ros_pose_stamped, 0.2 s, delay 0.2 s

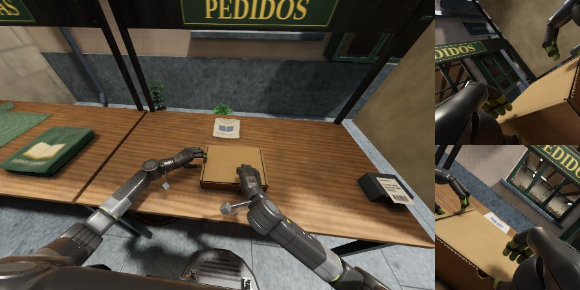R 401 -48 928, 46 11 -88, 87 14 48, 39, tips 15 20 124, 21 74 126, 4 74 125, -12 74 122, -27 76 110. L 496 137 897, 41 -63 -66, -37 55 -75, 39, tips 15 -20 125, 21 -74 126, 4 -74 125, -12 -75 121, -27 -77 109. Base. Camera 72 11 1463, 69 8 -72, 11 -99 0
right_pose: {position: {x: 0.4005, y: -0.0477, z: 0.9283}, orientation: {x: 0.624, y: 0.742, z: 0.197, w: 0.147}}
right_gripper: {position: 0.0392}
right_thumb: {thumb_x: 0.0152, thumb_y: 0.0196, thumb_z: 0.1240}
right_index: {index_x: 0.0210, index_y: 0.0741, index_z: 0.1257}
right_middle: {middle_x: 0.0039, middle_y: 0.0737, middle_z: 0.1253}
right_ring: {ring_x: -0.0125, ring_y: 0.0743, ring_z: 0.1218}
right_little: {little_x: -0.0274, little_y: 0.0762, little_z: 0.1096}
left_pose: {position: {x: 0.4964, y: 0.1373, z: 0.8966}, orientation: {x: -0.267, y: 0.872, z: -0.394, w: 0.115}}
left_gripper: {position: 0.0391}
left_thumb: {thumb_x: 0.0151, thumb_y: -0.0199, thumb_z: 0.1249}
left_index: {index_x: 0.0212, index_y: -0.0740, index_z: 0.1255}
left_middle: {middle_x: 0.0042, middle_y: -0.0740, middle_z: 0.1251}
left_ring: {ring_x: -0.0122, ring_y: -0.0748, ring_z: 0.1214}
left_little: {little_x: -0.0273, little_y: -0.0769, little_z: 0.1094}
base: {forward: 0.0000, left: 0.0000, turn_left: 0.000}

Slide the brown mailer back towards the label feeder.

right_pose: {position: {x: 0.4214, y: -0.0935, z: 0.9399}, orientation: {x: 0.524, y: 0.799, z: 0.262, w: 0.134}}
right_gripper: {position: 0.0391}
right_thumb: {thumb_x: 0.0153, thumb_y: 0.0196, thumb_z: 0.1239}
right_index: {index_x: 0.0210, index_y: 0.0740, index_z: 0.1257}
right_middle: {middle_x: 0.0041, middle_y: 0.0738, middle_z: 0.1253}
right_ring: {ring_x: -0.0124, ring_y: 0.0741, ring_z: 0.1217}
right_little: {little_x: -0.0275, little_y: 0.0763, little_z: 0.1096}
left_pose: {position: {x: 0.4965, y: 0.1367, z: 0.8966}, orientation: {x: -0.267, y: 0.872, z: -0.394, w: 0.115}}
left_gripper: {position: 0.0388}
left_thumb: {thumb_x: 0.0151, thumb_y: -0.0200, thumb_z: 0.1249}
left_index: {index_x: 0.0212, index_y: -0.0741, index_z: 0.1247}
left_middle: {middle_x: 0.0042, middle_y: -0.0736, middle_z: 0.1256}
left_ring: {ring_x: -0.0122, ring_y: -0.0746, ring_z: 0.1213}
left_little: {little_x: -0.0273, little_y: -0.0767, little_z: 0.1094}
